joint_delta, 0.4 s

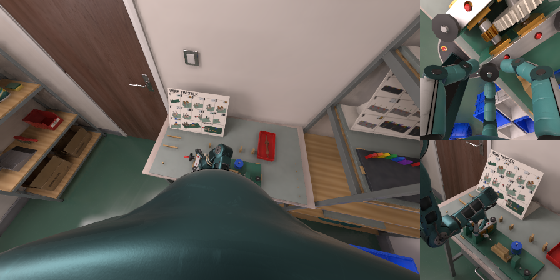R joints 8 -2 104 41 -113 81, 345 31 123, 0 0 -100, 24 -97 0, 37, tips 0 -27 152, 23 13 152, -23 14 152. Torso joints 841. Base. Camera 97 4 919, 50 3 -87, 7 -100 0

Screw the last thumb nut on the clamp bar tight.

R500500499499501503491t500504500i496498500m504498500 B500500500
